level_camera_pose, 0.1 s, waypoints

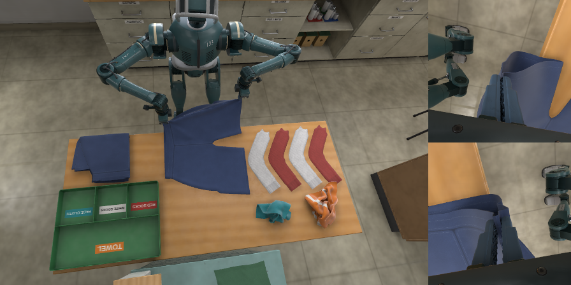R -182 1217 628, 1 100 0, -12 0 99, 8. L 246 1155 772, 0 100 0, 12 0 -99, 2. Base. Camera 1323, 7 92 38, 100 -8 0
R455804407501600500488500599008 L561789443500600500512500401002 B500500500

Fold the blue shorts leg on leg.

R455803406500600500488500599004 L561786440500600500512500401000 B500499500
